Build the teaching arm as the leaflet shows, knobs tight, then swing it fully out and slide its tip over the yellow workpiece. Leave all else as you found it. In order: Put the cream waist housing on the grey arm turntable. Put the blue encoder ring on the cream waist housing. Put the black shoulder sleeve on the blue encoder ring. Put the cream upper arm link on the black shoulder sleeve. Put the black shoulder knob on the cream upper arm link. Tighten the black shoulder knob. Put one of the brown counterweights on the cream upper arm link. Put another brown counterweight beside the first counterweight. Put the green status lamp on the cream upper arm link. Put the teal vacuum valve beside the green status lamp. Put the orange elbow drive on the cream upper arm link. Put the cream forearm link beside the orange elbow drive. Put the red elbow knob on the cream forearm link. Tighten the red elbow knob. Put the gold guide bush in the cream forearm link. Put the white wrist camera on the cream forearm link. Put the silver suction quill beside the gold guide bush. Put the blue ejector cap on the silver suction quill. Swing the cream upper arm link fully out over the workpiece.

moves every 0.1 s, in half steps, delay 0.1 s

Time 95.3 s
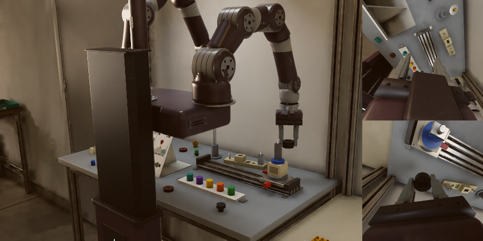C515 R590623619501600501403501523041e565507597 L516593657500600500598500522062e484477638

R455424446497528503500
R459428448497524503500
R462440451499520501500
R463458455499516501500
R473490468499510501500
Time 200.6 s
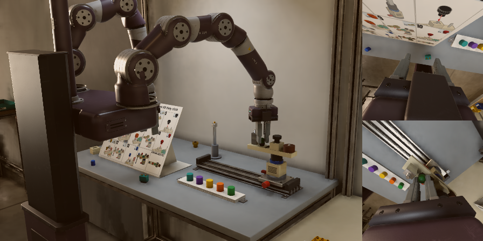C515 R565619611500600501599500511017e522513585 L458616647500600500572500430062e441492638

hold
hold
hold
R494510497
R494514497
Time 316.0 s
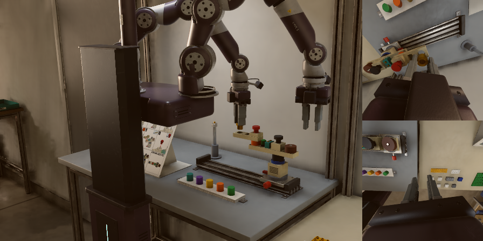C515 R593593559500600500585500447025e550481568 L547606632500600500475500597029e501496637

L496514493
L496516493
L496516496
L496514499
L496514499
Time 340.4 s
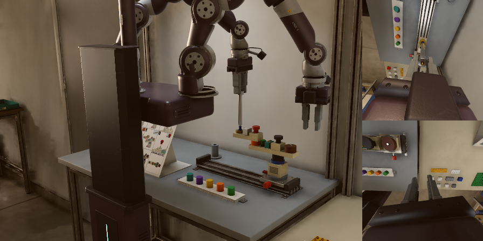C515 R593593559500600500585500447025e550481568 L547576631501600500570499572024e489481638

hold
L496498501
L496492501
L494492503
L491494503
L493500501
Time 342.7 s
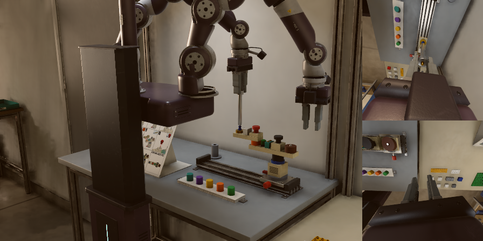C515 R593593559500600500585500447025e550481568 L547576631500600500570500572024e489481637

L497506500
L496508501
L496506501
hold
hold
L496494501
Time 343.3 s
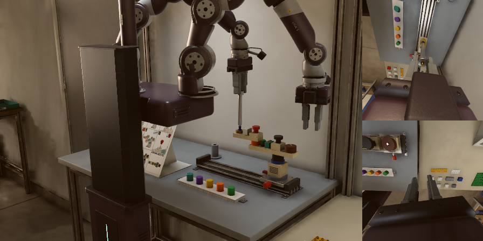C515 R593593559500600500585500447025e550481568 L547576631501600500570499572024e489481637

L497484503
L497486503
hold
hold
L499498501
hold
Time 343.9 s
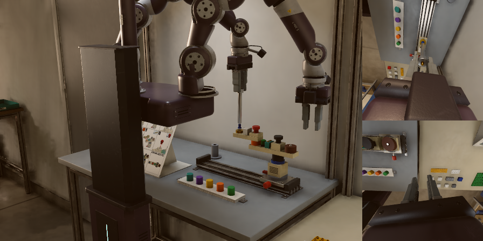C515 R593593559500600500585500447025e550481568 L547574631500600500570500572024e488480638

hold
L494502500
L493508501
L494512500
L494512500
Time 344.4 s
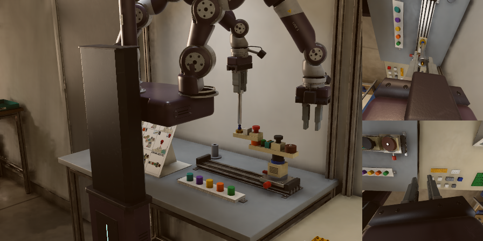C515 R593593559500600500585500447025e550481568 L547575631500600500570500572024e488480638

hold
L497500500
hold
hold
L496528501
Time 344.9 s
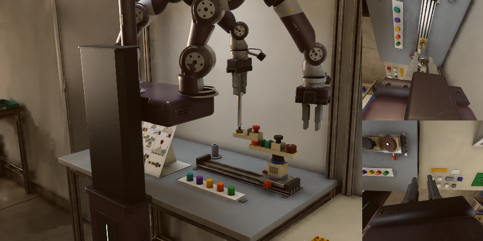C515 R593593559500600500585500447025e550481568 L546577631500600500570500572024e489481637

L496556501
L494568500
L496572499
L497572500
L497570503
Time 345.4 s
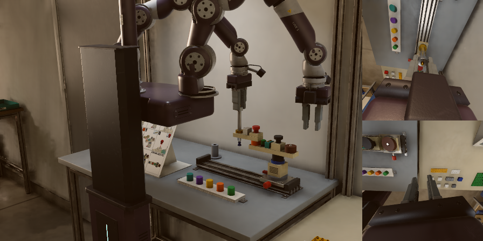C515 R593593559500600500585500447025e550481568 L546594631500600500570500572024e494488637

L497564503
L496558501
L496544501
L496528501500500500514
L494514500500500500510
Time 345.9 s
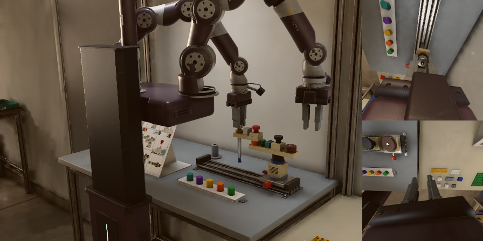C515 R593593559500600500585500447025e550481568 L546609631500600500570500572025e501498636

hold
hold
L497492500
L499462499500498500500
L494428500500492500500
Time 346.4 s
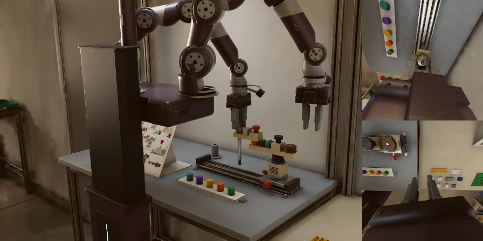C515 R593593559500600500585500447025e550481568 L546609631500600500570500572034e502499636

L477410511500486500500
L459410526500480500500
L437430542500476500500
L420456556501474501504
L413478563501470501500
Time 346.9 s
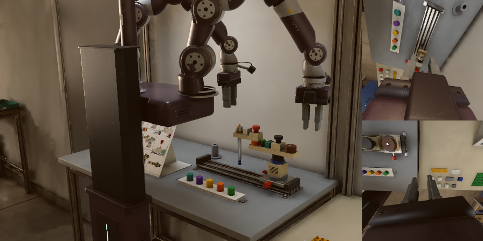C515 R593593559500600500585500447025e550481568 L536588638501600500556499583034e488482640

L410490566500468503500
L410494566500468503500
L410494566501466501500
L406496567501464501500
L402498568501462501500
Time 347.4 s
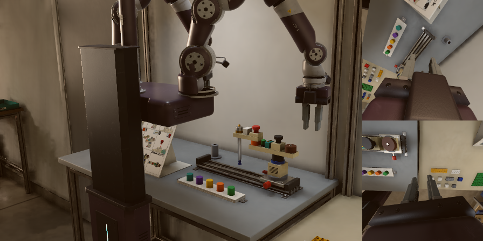C515 R593593559500600500585500447025e550481568 L512586656501600500529500596038e472473648

L399500568501460501500
L399502568503458503500
L400502567501458504500
L400500564500458503505
L402500566503458503500
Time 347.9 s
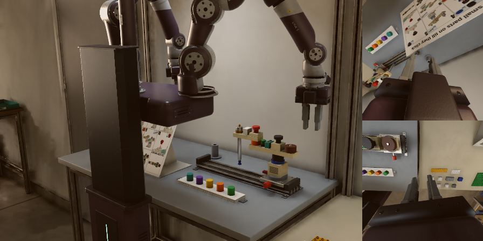C515 R593593559500600500585500447025e550481568 L485586674501600499490501599038e457469655

L403500567503456503500
L402500566503456503500
L402500563503456503500
L400500558501454504500
L396500551501454504500
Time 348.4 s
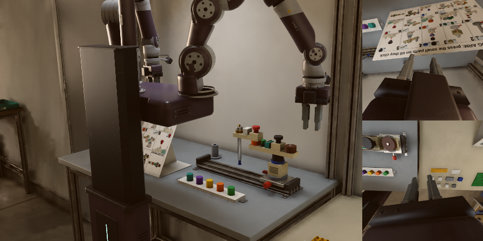C515 R593593559500600500585500447025e550481568 L460586691502600499450502587043e446468660

L394500543501456504500
L389500530501456504500
L387498507501454504500
L388500483501454504500
L393500465500456506500
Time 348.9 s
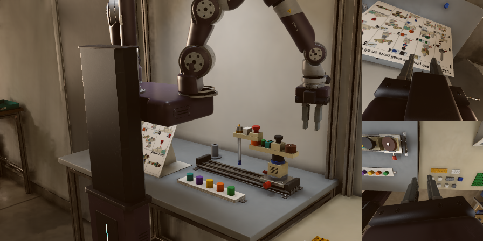C515 R593593559500600500585500447025e550481568 L431586699502600500418502558043e436469665

L397500455500458506500
L399502451499458504500
L401510448499458504500
L406526452499460504500
L413544457499462504500
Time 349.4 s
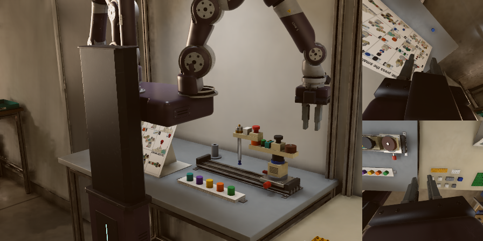C515 R593593559500600500585500447025e550481568 L404588686502600501402501521043e425469661

L431570467497464503500
L452594477497464503500
L472606488499466504500
Re500502500 L484610496499468504500e422588552
Re500498500 L493610499500468503500e447598538
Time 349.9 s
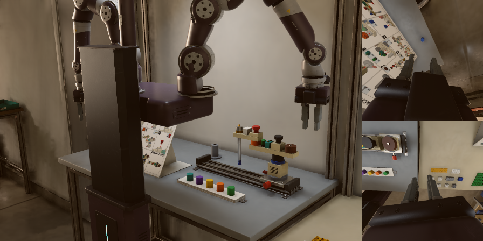C515 R592593559500600500585500447025e550481568 L390612680501600500401501487043e403484669

L497608500501470501500
L500598500501476501500
L500590500503480503500
L500582500503482503500
L501570499501486501500
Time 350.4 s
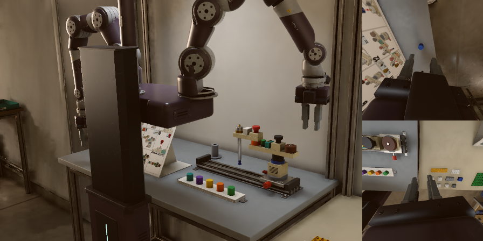C515 R592593559500600500585500447025e550481568 L389640680501600500407501463043e391510678

L501552499501492501500
L500536500501496501500
L500518500
Le564510457
Le564504457
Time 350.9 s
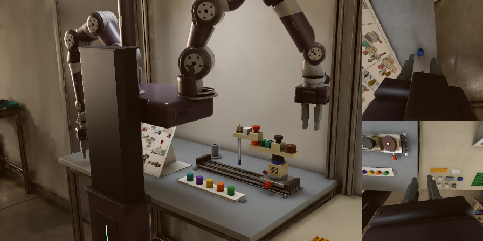C515 R592593559500600500585500447025e550481568 L389650679500600500409501458043e387523680

Le564504457
Le564504457
Le564504457
L501500501e570506451
L503502500
Le565506458
L501500501e565504455
Le568504453
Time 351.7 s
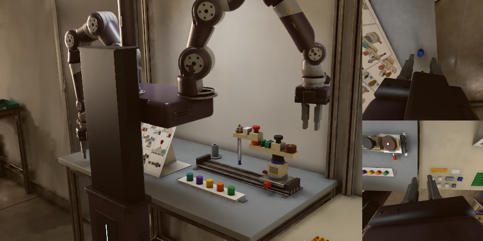C515 R592593559500600500585500447025e550481568 L389651679500600500409501458043e388524680

Le558502460
hold
hold
L509516497500498500496
L514532494500496500500
L511532497
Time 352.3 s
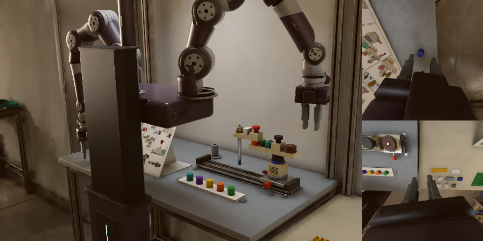C515 R592593559500600500585500447025e550481568 L390652679500600500409500458040e390525679

L504526499
L501516499
L501506499
L500502500
hold
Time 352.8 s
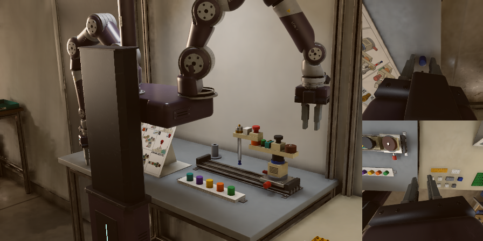C515 R592593559500600500585500447025e550481568 L392658679500600500410501457039e389531680

hold
L500498500500500500461
hold
hold
hold
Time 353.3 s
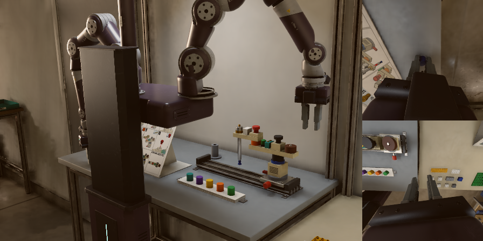C515 R592593559500600500585500447025e550481568 L391659679500600500410501457018e389532680

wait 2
L500494500
L500478500
L503466500
L503464500
L501470499
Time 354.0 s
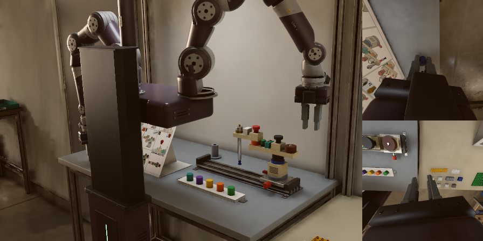C515 R592593559500600500585500447025e550481568 L392653679500600501410500457018e390527680

L500484500
hold
L500500500
hold
L500494500
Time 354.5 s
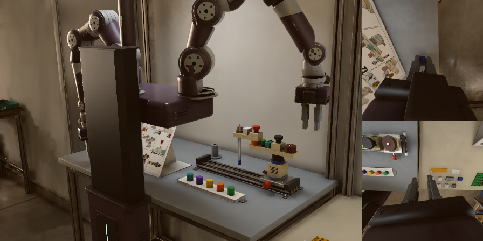C515 R592593559500600500585500447025e550481568 L392650679500600500410501457018e390523680

L500464500500504500500
L499432499500510500500
L501412499500516500500
Re500502500 L503400500499520499500e520402489
L501392499499522499500
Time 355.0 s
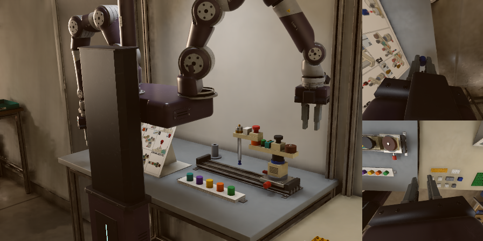C515 R592593559500600500585500447025e550481568 L392635679500600501406500465018e394510677

L500392497499524499500
L501394496499528499500e553406459
L503394497499528499500
L508394503497530497500
L515396510497532497500
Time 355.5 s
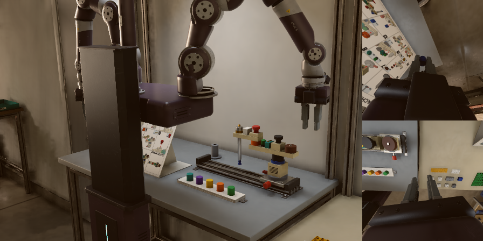C515 R592593559500600500585500447025e550481568 L392605678499600501401499489018e406483667

L534408520499532499500
L555422530499534499500
L572446542500534497500
L584468549500536497500
L593486549500538497500
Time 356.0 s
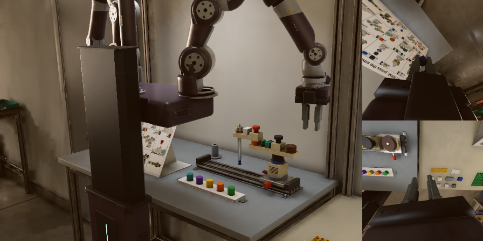C515 R593593559500600500585500447025e550481568 L406584686498600500402498521018e427468657

L597498548500536494500
L597502545500538494500
L600500539501540496500
L604498526501538496500
L609498514501538496500
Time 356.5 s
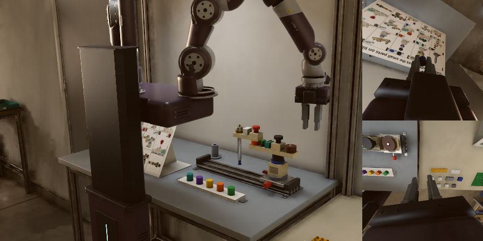C515 R593593559500600500585500447025e550481568 L433583698498600499416499555018e436467660

L606498494500540494500
L602500476500540494500
L597500458499540496500
L592500446499540496500
L590500440499540496500
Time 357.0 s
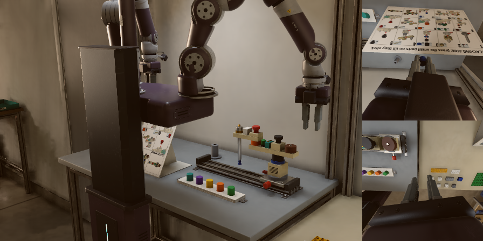C515 R593593559500600500585500447025e550481568 L461583692498600500442499582018e445467659

L588502436497538497500
L585500436497538497500
L584498437496538496500
L584498440496538496500
L587498443497538497500
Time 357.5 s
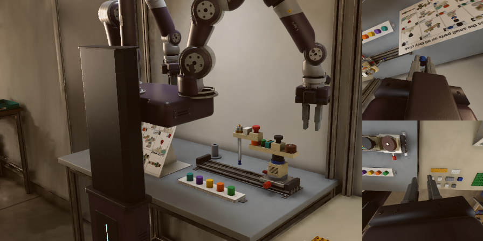C515 R593593559500600500585500447025e550481568 L485583675499600501476499597018e453467654

L588496441497536497500
L587496440497534497500
L585496436497534497500
L584498434496532499500
L585500439496530499500
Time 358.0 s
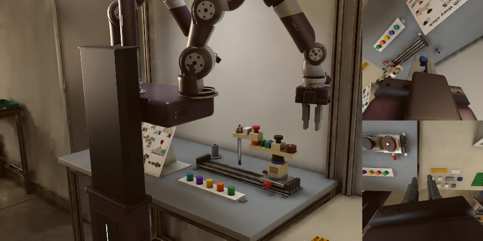C515 R593593559500600500585500447025e550481568 L509582659499600501509499600018e466470650

L590502443497530497500
L590500443497528497500
L588500441497526497500
L584512440499526499500
L576526440499524499500
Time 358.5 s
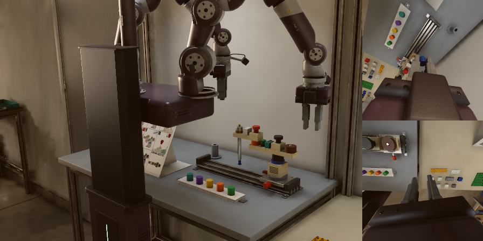C515 R593593559500600500585500447025e550481568 L534583643499600500535500594018e482477644

L563544453499518496500
L547558468499514496500
L527558482499512499500
L511552492499508499500
L503538494
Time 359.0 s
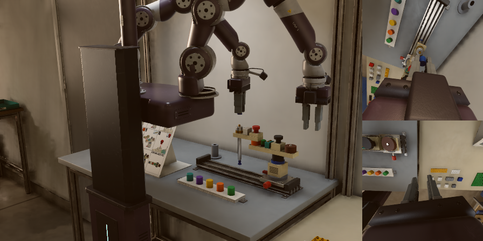C515 R593593559500600500585500447025e550481568 L547597633499600500549501587018e497490638

L499524493
L496512496
Le506494497
hold
hold
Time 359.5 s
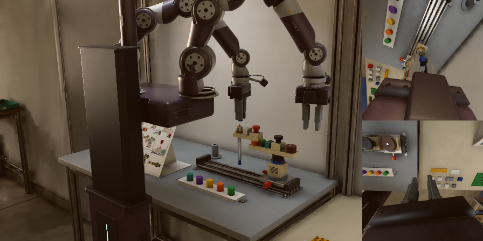C515 R593593559500600500585500447025e550481568 L548601632500600500549500587018e499494637

L490508496
L486516494
L489520494
L493520496
L497518497
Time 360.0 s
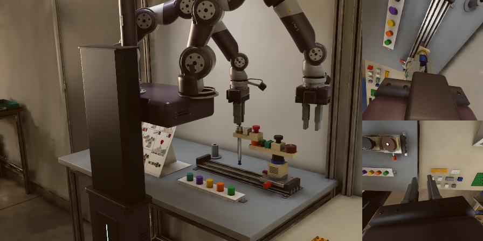C515 R593593559500600500585500447025e550481568 L546605632499600500549501587018e500495637

L496522499
L497518500
L494510500
hold
hold
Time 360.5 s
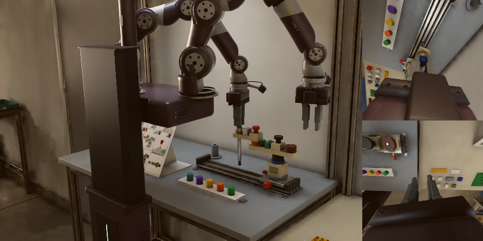C515 R593593559500600500585500447025e550481568 L546607631500600500549500587018e501497636

L496510501
hold
L494512503
hold
L494506503
L494498503
L496492501
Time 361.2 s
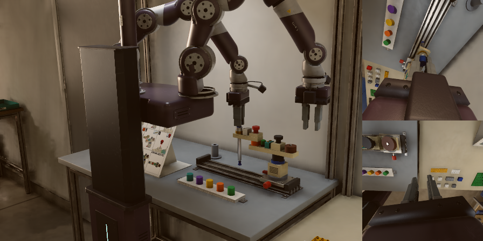C515 R593593559500600500585500447025e550481568 L546607631500600499549500587018e501497636

L496488501
hold
L494494500
hold
hold
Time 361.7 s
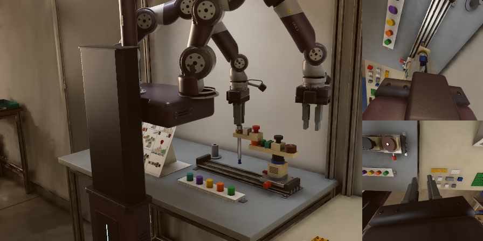C515 R593593559500600500585500447025e550481568 L546606631500600499549501587018e500496636

hold
hold
L496502501
R494498506500496500504 L496506501500500500515
R486500528500482500500 L496506501500500500512
R477502556500462500517 L494498503
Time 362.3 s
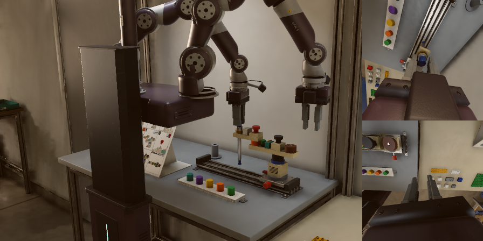C515 R592593560500600500587500450029e550481568 L546606631500600499549501587031e501496636

R468504579500438500500 L490472507
R462506590500418500512 L483448514501502499500
R459508596501408499500 L464448538
R459512596501404499500 L450460563500504500500
R464518589501412501500 L440474576499506501500
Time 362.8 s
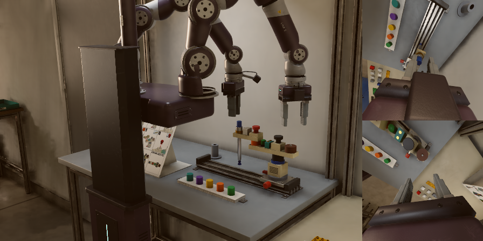C515 R584595583501600499598500518054e546479579 L540597637501600500550500586030e495489639

R471522579501424501500 L434484579501506501500
R477528562503440500500 L436492577501506501500
R478534544503458500500 L436496577501506501500
R487536524503476500500e507512513 L434494579501506501500e471478542
R494530508503488500500 L431494579501506501500
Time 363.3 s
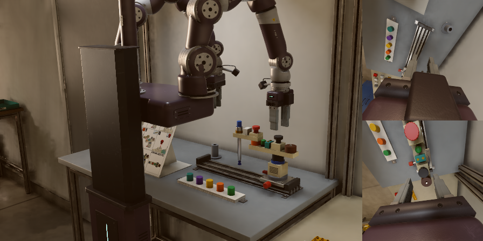C515 R577603600500600499573500569054e547483590 L524594659501600499555500583030e485480651

R497516503 L433496574501506501500
R496504501 L434498570501506501500
R497498500500500500500 L441496563503506500500
L453496555
L463496545
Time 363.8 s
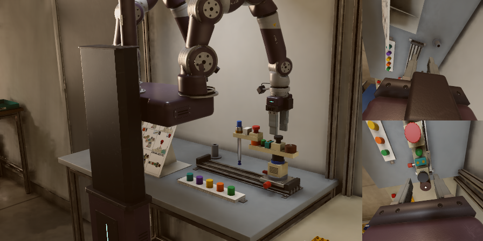C515 R577607601500600500570500571054e549486591 L507593678501600499560500580030e475476661

L470498535501502501500
L483498520
L491498506
L497498500501500501500
hold
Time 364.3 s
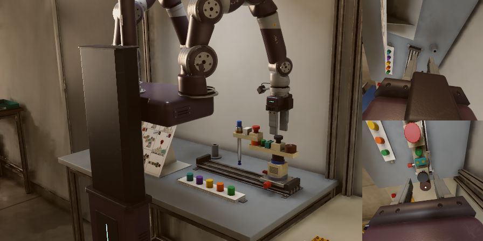C515 R577607601500600500570500571054e549486591 L502593684501600500560500580030e472476665

hold
hold
hold
L494498500
hold
L496498499
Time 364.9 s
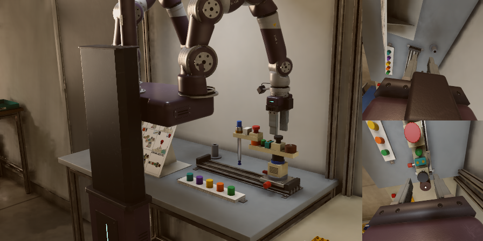C515 R577607601500600500570500571054e549486592 L502593684500600500560500580030e472476665

hold
hold
R497520503
R497542503
R497546500
R497540500
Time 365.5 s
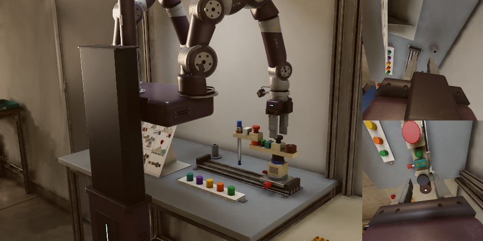C515 R577611601499600500570500571054e552490593 L502593684500600500560500580030e472475665

R496532499
R497524500500500497460
R497512500500500497460
R497502500500500500461
hold
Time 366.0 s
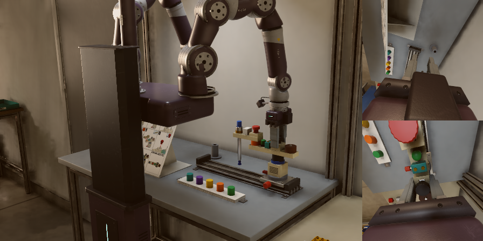C515 R577620601500600500570500571036e556496594 L502593684500600500560500580030e472475665

R497500500500498500500
R497502500500484500500
R499502501500468500500
R499502501500452500500
R499502501500440500500
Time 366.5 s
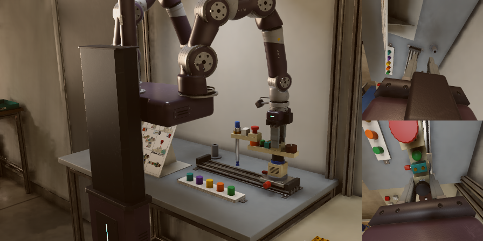C515 R577620601500600500561500579036e557496594 L502593684500600500560500580030e472475665

R499502501500436500500
R500502500500434500500
R500504500500434500500
R499504501500436500500
R499504501501436499500
